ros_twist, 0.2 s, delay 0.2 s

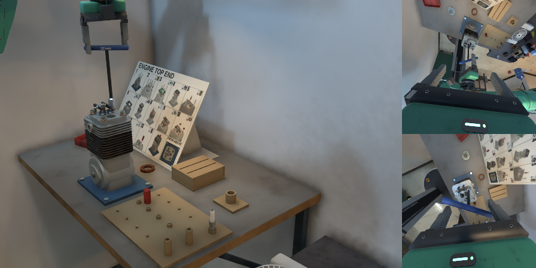R 432 -79 393, 0 0 -100, 91 -41 0, 90. L 604 -61 559, -55 -7 -83, -1 -100 9, 110. Base. Camera -347 -987 610, 74 56 -38, 60 -80 -1

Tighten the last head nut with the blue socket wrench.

right_twist: {linear: {x: 0.001, y: 0.003, z: -0.001}, angular: {x: 0.00, y: 0.00, z: -2.15}}
right_gripper: {position: 0.055}
left_twist: {linear: {x: 0.000, y: 0.000, z: 0.000}, angular: {x: 0.00, y: 0.00, z: 0.00}}
left_gripper: {position: 0.110}
cmd_vel: {linear: {x: 0.000, y: 0.000}, angular: {z: 0.00}}
